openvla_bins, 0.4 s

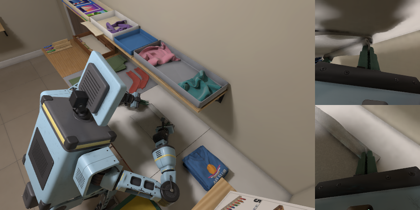R 75 134 1254, 28 -28 92, 92 -19 -34, 3. L -82 -12 1375, 84 24 49, 9 -95 30, 3. Base. Camera 1831, 3 -66 -75

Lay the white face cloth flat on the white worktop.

126 129 127 128 129 128 30 125 130 125 129 125 128 23 128 128 128
